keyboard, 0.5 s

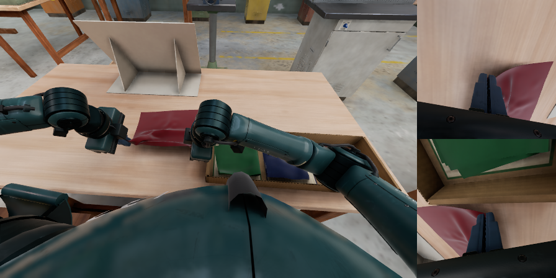R -36 397 278, -21 91 35, -9 34 -94, 2. L -257 393 297, 3 94 34, 9 -34 94, 2. Base. Head 10 52. Camera 440, 0 79 62, 100 0 0

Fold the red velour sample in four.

R> a1 f12 s18 L> a1 f12 s19
